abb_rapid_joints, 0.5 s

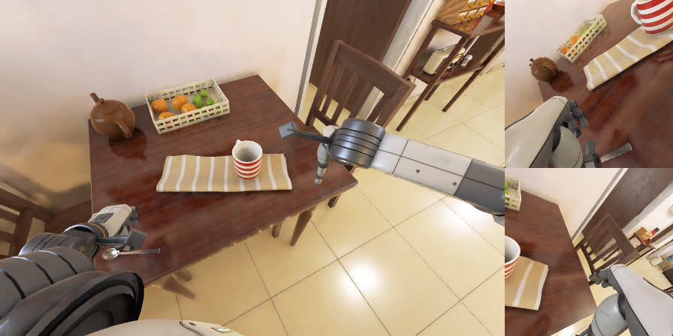R joints 80 30 -88 111 -140 84 -97, 479 -30 184, 8 1 -100, 100 1 8, 96, tips 15 -12 123, 21 105 124, 4 106 125, -13 107 122, -28 104 102. L joints -58 12 41 143 29 -59 18, 195 362 70, -1 0 -100, -88 -47 1, 11, tips 17 -28 106, 18 -65 108, 6 -44 74, -10 -40 66, -21 -39 60. Torso joints 563. Camera 110 24 596, 57 20 -80, 33 -95 0
T_ROB_R: MoveAbsJ [80.4,29.7,-88.4,111.1,-140.0,83.6,-96.6], vmax, fine, tool0;
T_ROB_R: g_MoveTo 96.0;
T_ROB_R: Set_thumb [15.1,-12.1,122.7];
T_ROB_R: Set_index [21.0,105.0,124.5];
T_ROB_R: Set_middle [3.8,106.4,125.3];
T_ROB_R: Set_ring [-12.8,106.9,121.6];
T_ROB_R: Set_little [-28.3,104.3,102.3];
T_ROB_L: MoveAbsJ [-58.0,12.4,41.3,143.0,29.1,-59.5,18.2], vmax, fine, tool0;
T_ROB_L: g_MoveTo 11.1;
T_ROB_L: Set_thumb [17.4,-28.4,106.2];
T_ROB_L: Set_index [17.6,-65.4,107.5];
T_ROB_L: Set_middle [6.4,-43.5,74.0];
T_ROB_L: Set_ring [-10.0,-40.4,66.2];
T_ROB_L: Set_little [-21.3,-38.9,59.6];
Set_torso [562.9];

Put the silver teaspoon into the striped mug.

T_ROB_R: Set_thumb [15.3,-13.1,122.4];
T_ROB_R: Set_index [21.1,105.4,124.3];
T_ROB_R: Set_middle [3.8,106.6,125.3];
T_ROB_R: Set_ring [-12.7,106.3,121.6];
T_ROB_R: Set_little [-28.2,104.0,102.1];
T_ROB_L: MoveAbsJ [-59.0,7.2,31.8,138.4,22.9,-49.7,12.8], vmax, fine, tool0;
T_ROB_L: g_MoveTo 10.8;
T_ROB_L: Set_thumb [17.3,-28.2,106.3];
T_ROB_L: Set_index [17.3,-65.2,107.7];
T_ROB_L: Set_middle [6.6,-43.4,74.1];
T_ROB_L: Set_little [-20.7,-38.7,59.2];
